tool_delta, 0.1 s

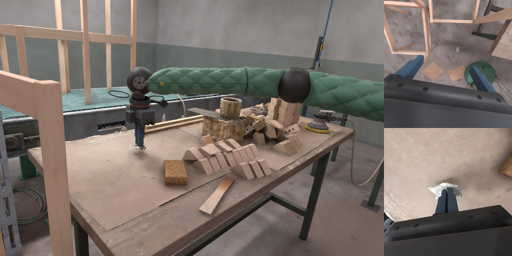R -154 329 819, 1 100 0, 67 0 -75, 3. L -246 175 177, 0 100 0, 71 0 70, 110. Camera 1125, 3 31 95, 100 -8 0

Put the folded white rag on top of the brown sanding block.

R502522471500500507497 L500500500500500500500
